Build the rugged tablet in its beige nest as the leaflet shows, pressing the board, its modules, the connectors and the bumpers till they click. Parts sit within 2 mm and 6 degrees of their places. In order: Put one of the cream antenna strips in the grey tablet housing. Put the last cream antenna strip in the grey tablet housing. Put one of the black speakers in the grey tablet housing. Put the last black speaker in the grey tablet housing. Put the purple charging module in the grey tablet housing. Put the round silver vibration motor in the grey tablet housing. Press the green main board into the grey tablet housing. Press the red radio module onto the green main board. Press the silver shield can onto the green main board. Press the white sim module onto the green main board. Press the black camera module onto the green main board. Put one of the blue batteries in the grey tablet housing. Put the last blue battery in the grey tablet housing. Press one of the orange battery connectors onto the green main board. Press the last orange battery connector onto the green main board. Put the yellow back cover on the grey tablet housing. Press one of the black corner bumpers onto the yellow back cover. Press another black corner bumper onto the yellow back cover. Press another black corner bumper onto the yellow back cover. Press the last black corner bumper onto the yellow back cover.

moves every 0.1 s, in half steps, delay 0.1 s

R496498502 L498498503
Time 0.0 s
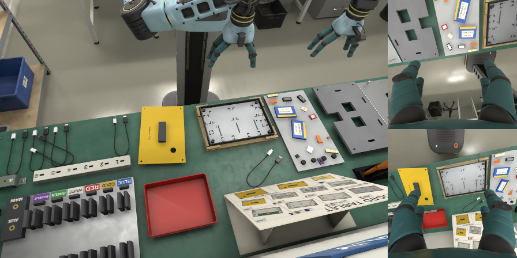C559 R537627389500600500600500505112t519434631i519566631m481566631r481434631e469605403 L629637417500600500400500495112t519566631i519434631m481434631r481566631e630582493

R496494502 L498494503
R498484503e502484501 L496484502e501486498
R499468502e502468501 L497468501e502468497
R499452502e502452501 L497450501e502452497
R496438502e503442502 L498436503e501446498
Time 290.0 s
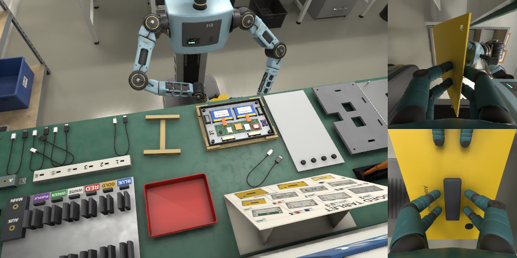C559 R538789454538592508526498403042t519471631i519530631m481529631r481471631e443721448 L562784461402500480500400500000t518506631i519494629m481495629r481506631e628725520

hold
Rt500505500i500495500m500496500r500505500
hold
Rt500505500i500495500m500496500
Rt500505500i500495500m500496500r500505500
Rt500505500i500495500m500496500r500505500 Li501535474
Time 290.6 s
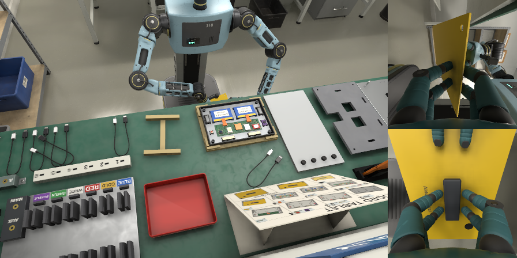C559 R538789454538592508526498403032t519476631i519525631m481525631r481475631e443721448 L562784461402500480500400500000t518506631i519494629m481494629r481506631e628725520

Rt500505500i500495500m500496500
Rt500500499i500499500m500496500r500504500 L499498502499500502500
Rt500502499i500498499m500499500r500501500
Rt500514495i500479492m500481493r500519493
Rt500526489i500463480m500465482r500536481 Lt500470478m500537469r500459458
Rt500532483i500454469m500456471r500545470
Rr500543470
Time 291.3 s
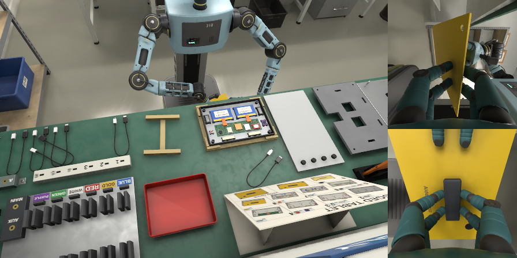C559 R538789454538592508526498403023t519481630i519520631m481520630r481481630e443721448 L562783461402500480500400500000t518506631i519494629m481494629r481506631e628725520

hold
Rr500542471
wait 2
L499500502500500500500t500483491i500519490m500521488r500474483
Lt500499500i500499500m500501500r500501500
Lt500502500i500498500m500498500r500502500
Lt500504500i500496500m500496500r500504500
Lt500511499i500489501m500489500r500510499
Lt500525498i500473501m500473500r500524498
Lt500523500m500477501r500523500
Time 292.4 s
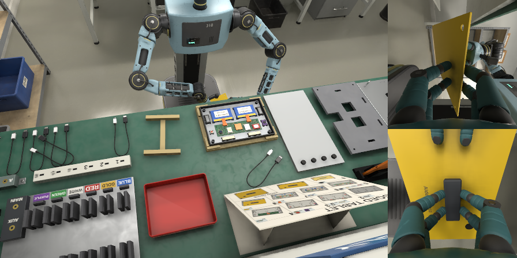C559 R538789454538592508526498403023t519481630i519520631m481520630r481481630e443721448 L562784461402500479500400500006t518512631i519489629m481489630r481511631e628725520

Lt500514500i500484501r500516500
hold
Lr500502500
L502498501
L510498503
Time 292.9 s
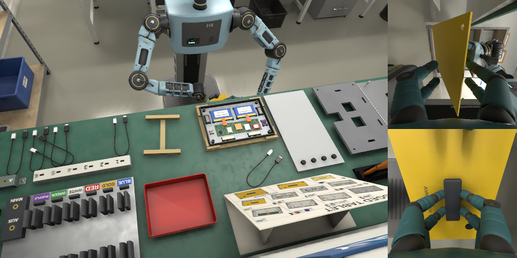C559 R538789454538592508526498403023t519481630i519520631m481520630r481481630e443721448 L562784461402500479500400500051t518533631i519466631m481467631r481533631e628725520

L525498505
L541498510
L557500513
L573500517
L574498516
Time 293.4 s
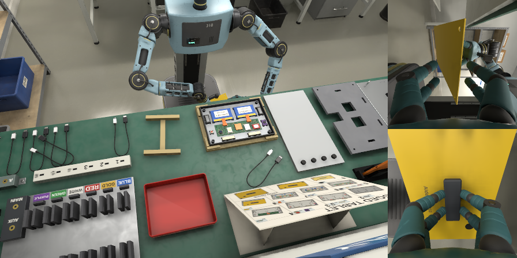C559 R538789454538592508526498403023t519481630i519520631m481520630r481481630e443721448 L570784463402500479500400500051t518533631i519466631m481467631r481533631e629724521

L561496515
R497498501 L554494511
R496498502 L558492508499500497500
R495496504499500502500t500530484m500456470 L569486508501500487500
R491496507500500504500 L577482508502498473500
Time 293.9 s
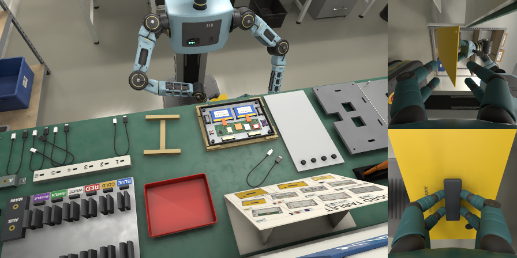C559 R538789455538592508526498403023t519481630i519520631m481520630r481481630e443721448 L584783465402501479499400500051t518533631i519466631m481467631r481533631e631722522

R490494508499500506500 L575478507503496463500
R487494511498502508500 L566476506505496456500
R485494514498502508500 L558478504506494455500
R482494515498502511500 L551478504505494452500
R481492517498502511500 L546480504505494452500
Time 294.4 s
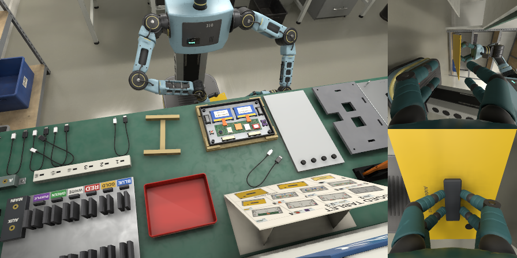C559 R536788456533594507525498403023t519481630i519520631m481520630r481481630e443720448 L599780466407529477471404496051t518533631i519466631m481467631r481533631e638708528

R481490517497502512500e507490492 L545480503504496454500
R480490518497502512500 L543480502504496454500
R477490519498502515500 L541480501504496454500
R476490521498502515500 L538480502505494452500
R476490521498502515500 L537482501505494452500
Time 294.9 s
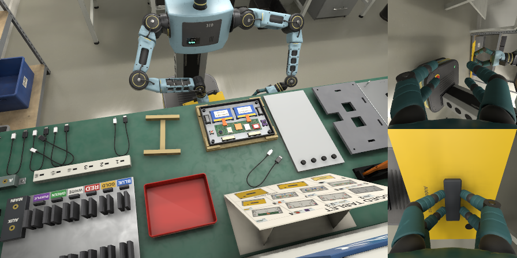C559 R531786460524597505524499403023t519481630i519520631m481520630r481481630e444719447 L608776467423560475441420492051t518533631i519466631m481467631r481533631e642692534

R476492521498502515500 L536482502505494452500
R476492521498502515500 L534482501504496454500
R479492520496502514500 L535482500504496454500
R479490520496502514500 L534482501504496454500
R480492518497502512500 L534482501505496452500e495472516
